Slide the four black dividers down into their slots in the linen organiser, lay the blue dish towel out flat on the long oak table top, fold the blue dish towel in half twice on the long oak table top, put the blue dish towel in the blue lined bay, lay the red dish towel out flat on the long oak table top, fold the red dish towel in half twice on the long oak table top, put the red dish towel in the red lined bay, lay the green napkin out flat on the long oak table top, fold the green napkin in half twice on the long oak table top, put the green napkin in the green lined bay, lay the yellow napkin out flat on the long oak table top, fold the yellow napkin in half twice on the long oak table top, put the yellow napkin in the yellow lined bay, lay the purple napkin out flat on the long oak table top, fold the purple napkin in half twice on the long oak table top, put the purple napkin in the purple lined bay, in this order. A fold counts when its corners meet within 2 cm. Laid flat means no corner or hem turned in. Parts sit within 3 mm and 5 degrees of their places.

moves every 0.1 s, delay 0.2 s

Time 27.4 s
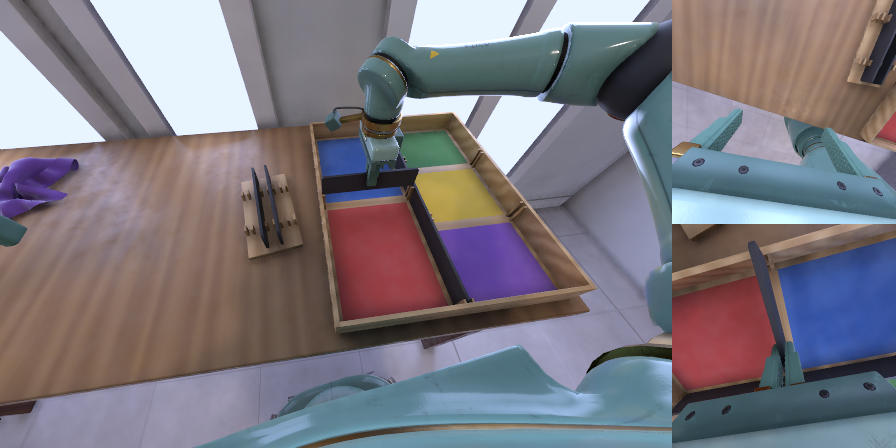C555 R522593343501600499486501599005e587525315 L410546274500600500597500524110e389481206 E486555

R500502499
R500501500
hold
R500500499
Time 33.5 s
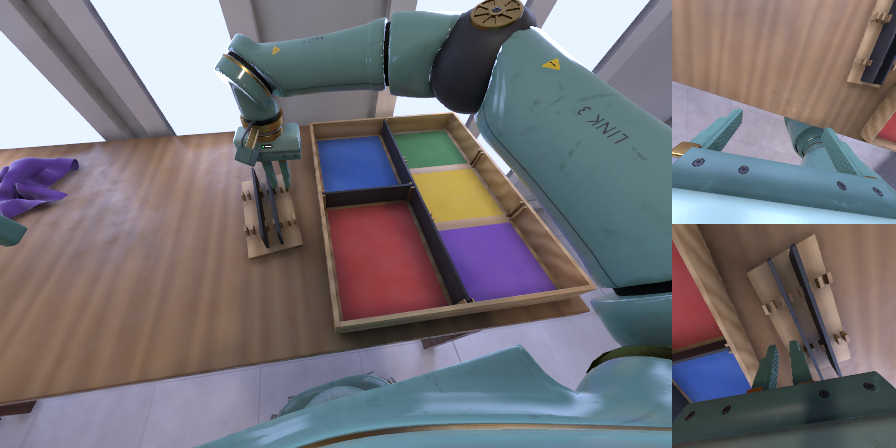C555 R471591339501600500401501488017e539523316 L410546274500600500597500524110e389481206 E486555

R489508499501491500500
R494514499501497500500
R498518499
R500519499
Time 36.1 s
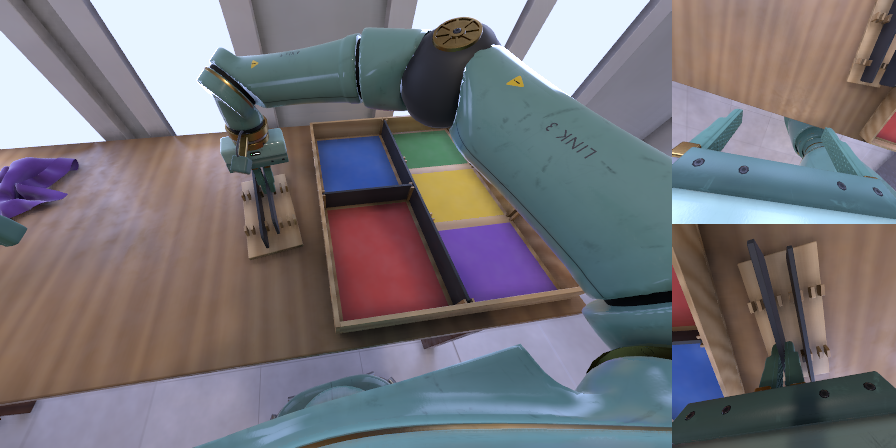C555 R464593339500600501404501471005e531526313 L410546274500600500597500524110e389481206 E486555

R532493510499514500500e530497511
R538498513499517500500
R539499514500518500500
R539499514500517499500
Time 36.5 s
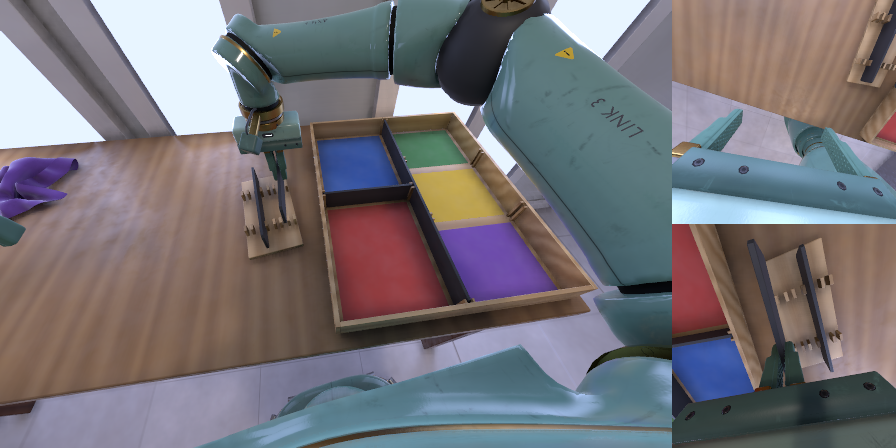C555 R474586341500600500401500485005e539520315 L410546274500600500597500524110e389480206 E486555

R539500512499517499500
R538500512500517500500
R538499513500517500500
R538499512500517500500
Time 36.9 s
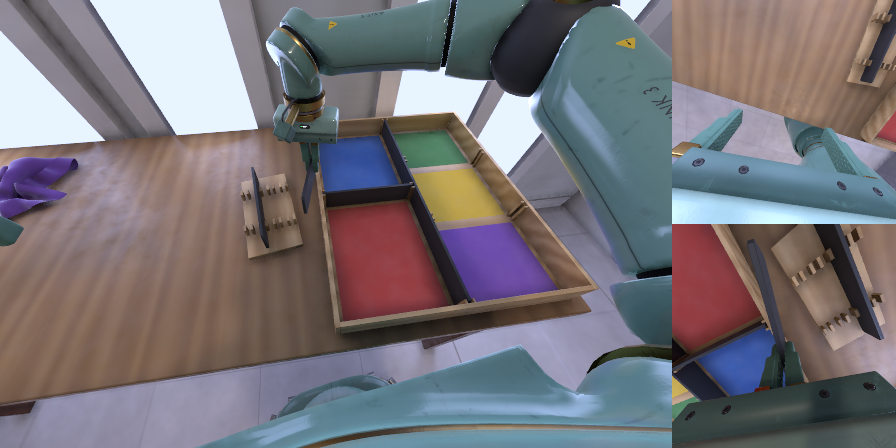C555 R491586347500600500401500512005e555520318 L410545274500600500597500524110e389480205 E486555

R538499512500517500500
R538499512500517499500
R538499512500517499500
R538499512500517500500
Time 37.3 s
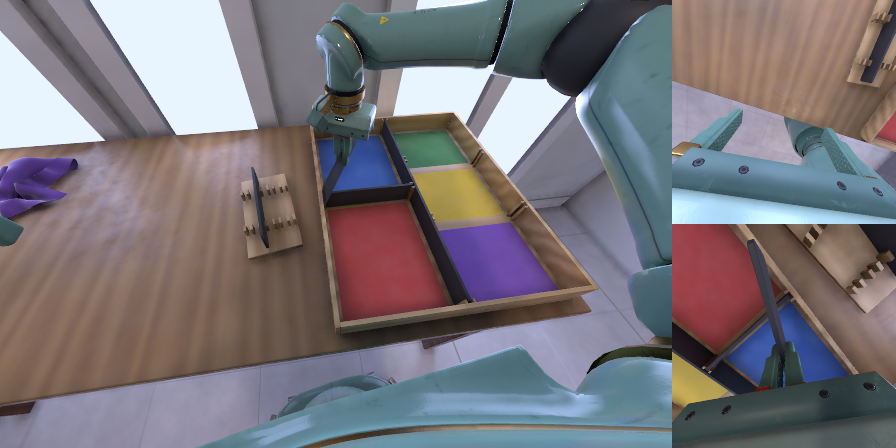C555 R508586353500600500407500537005e569520318 L410546274500600500597500524110e389480205 E486555

R539500513500517500500
R539500512500517500500
R539500512500517500500
R538500512500517500500
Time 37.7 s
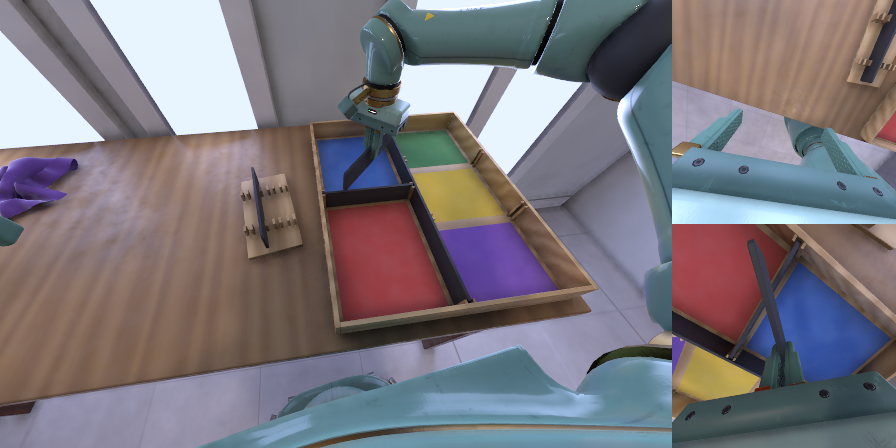C555 R525586359500600500420500560005e581520316 L410545274500600500597500524110e389480205 E486555

R538500513500517499500
R538499513500517499500
R539499512500517500500
R539499512500517500500
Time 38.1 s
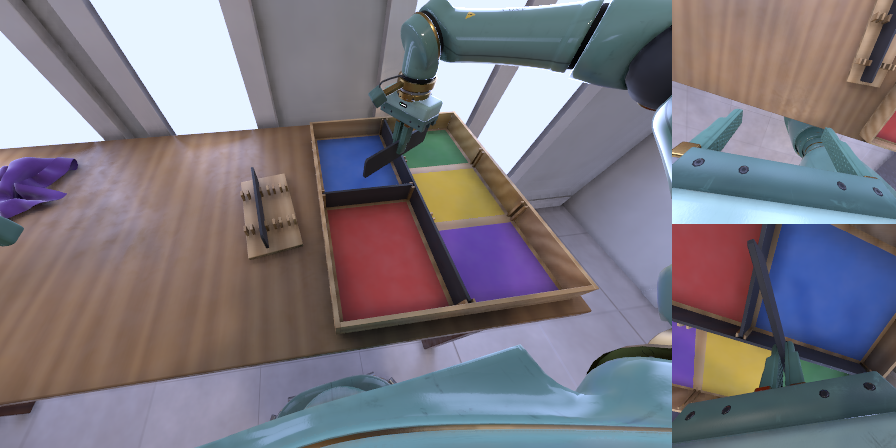C555 R541586364501600500438501578005e590521313 L410545274500600500597500524110e389480205 E486555

R537499512500518500500
R537498512500517500500
R538498512500517499500
R537499511500517499500
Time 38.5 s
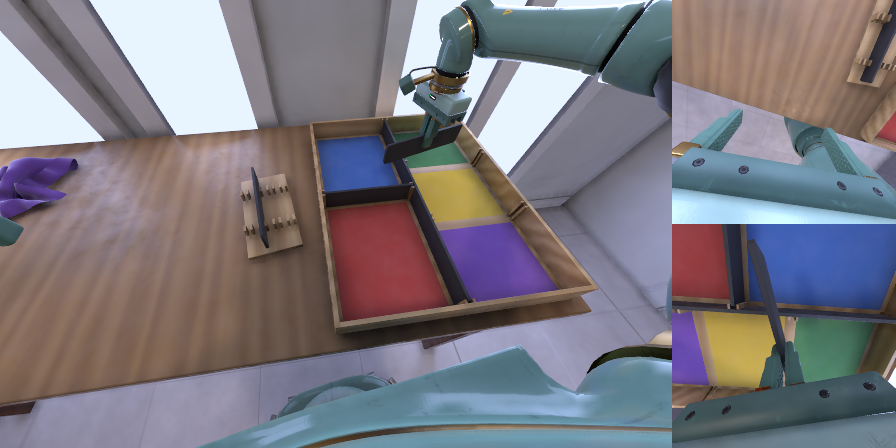C555 R558586370500600499461501592005e597522310 L410545274500600500597500524110e389480205 E486555

R535502510501516500500
R523506507501510500500
R510508503500504499500
R502507501500501499500
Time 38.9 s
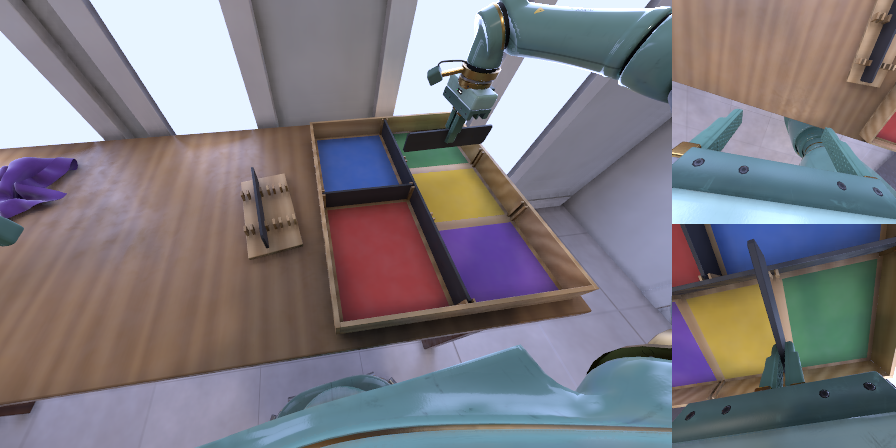C555 R574587374500600500484500599005e601524308 L410545274500600500597500524110e389480205 E486555

R500505500
hold
hold
hold
